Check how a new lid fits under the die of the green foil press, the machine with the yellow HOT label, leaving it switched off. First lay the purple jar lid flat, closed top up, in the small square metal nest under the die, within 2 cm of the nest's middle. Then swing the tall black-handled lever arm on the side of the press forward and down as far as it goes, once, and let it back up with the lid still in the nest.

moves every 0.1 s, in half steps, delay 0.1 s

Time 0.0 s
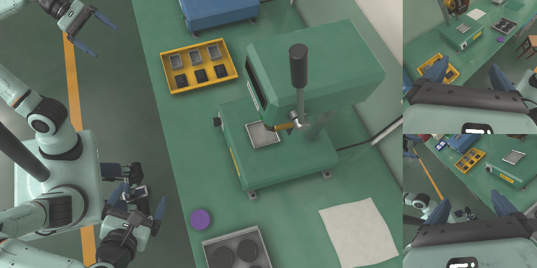C566 R458672290511555583594522473094e380648261 L420671407575554463444523420094e309663404

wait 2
R505504503
R511512508498500499500
R521522516e513498509
R529532522496502498500e519496515
R540544527495502497500e528496519
R550556530494504499500e535496520
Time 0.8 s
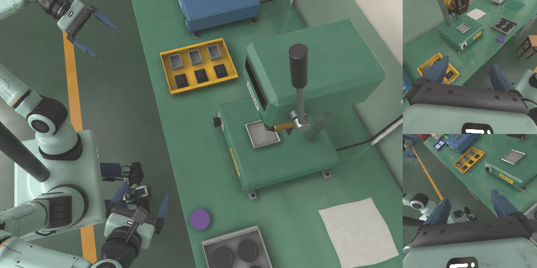C566 R460674291511556582594521473094e382648262 L420671407575554463444523420094e309663404

R557572534494504499500e543498520
R561586534494504499500e549500519
R564600533494504499500e554504517
R566612530494506499500e560508511
R565624527496508498500e563514506
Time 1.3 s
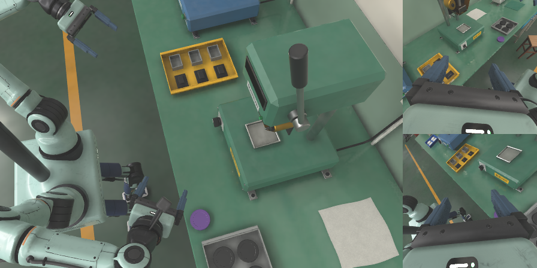C566 R470687297513559580593519470094e389648266 L420671407575554463444523420094e309663404

R561634521498508499500e564518497
R555640515498510499500
R549642510500512500500
R541642503501514498500
R532638499501514498500e551536459
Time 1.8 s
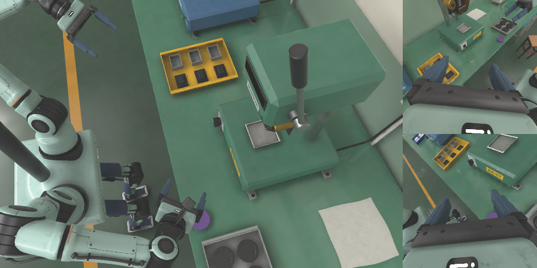C566 R483714302518560578592519464094e404652264 L420671407575554463444523420094e309663404

R524632492502516496500e542538450
R516622486501518494500e531542440
R513612480502520492500e520542431
R508592477502520492500e507540429
R502576474501520489500e496538430
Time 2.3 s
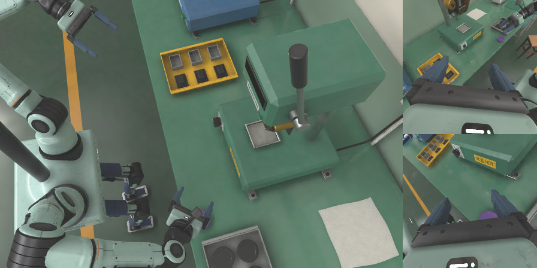C566 R487735301526559577588517457094e410658257 L420672407575554463444523420094e309663404

R501562471499522488500e486536432
R499548468499522488500e476532433
R497534467498520487500e469530439
R495524466498520487500e464526443
R495516466496518487500e461522450
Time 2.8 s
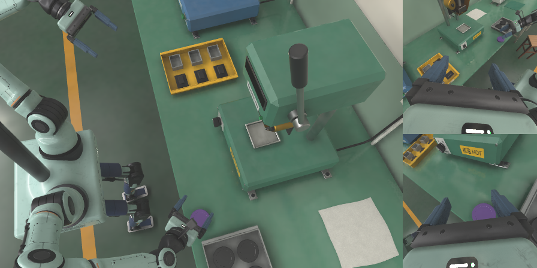C566 R487747295540556572583511445094e408665244 L420671407575554463444523420094e310663404

R497508467495516488500e460518456
R496502469494514490500e463516463
R497498471494512490500
R497498476495510493500
R499498481497508494500
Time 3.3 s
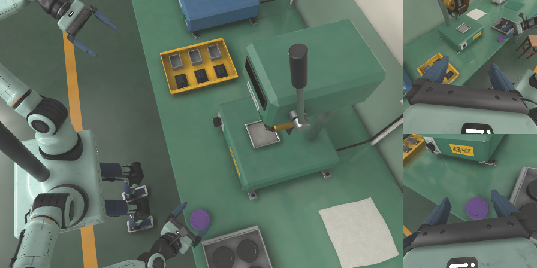C566 R486749289551555566577504437094e401668236 L420671407575554463444523420094e310663404

R498498487497506496500
R499498493
hold
hold
hold
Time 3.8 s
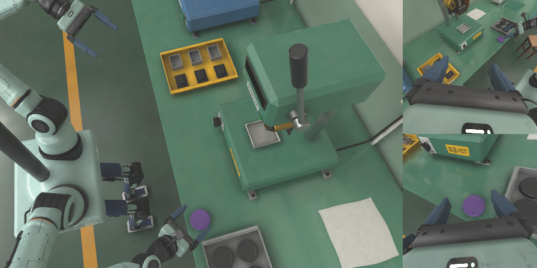C566 R486749287556555563575500434094e398669234 L420672407575554463444523420094e309663404

R505512503500500500492
R510526507
R515544510
R519554512
R517556511
R514552512
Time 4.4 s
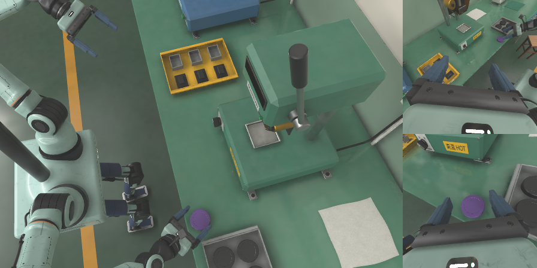C566 R488754288556555563575500434086e401674230 L420671407575554463444523420094e309663404

R509544509
R508536506
R505526503
hold
hold
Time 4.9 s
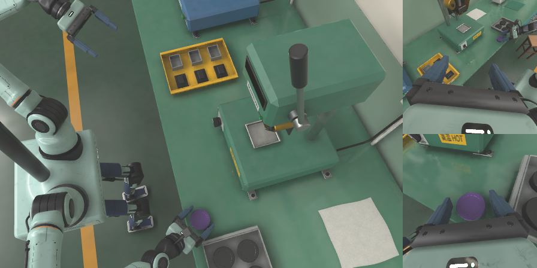C566 R490762290555555563575500434086e405684225 L420671407575554463444523420094e309663404

hold
hold
R499500502500500500470
hold
hold
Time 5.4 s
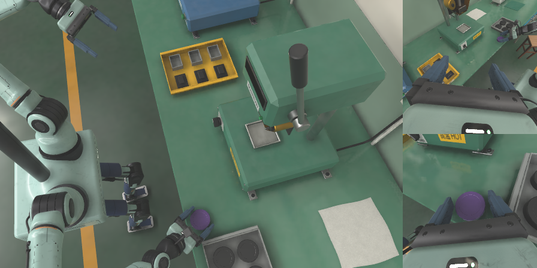C566 R490763290555555563575500434068e405684225 L420671407575554463444523420094e309663404

hold
R500490500
R500474500
R503450504500502500500
R506426514500504500500
R516408533500510500500
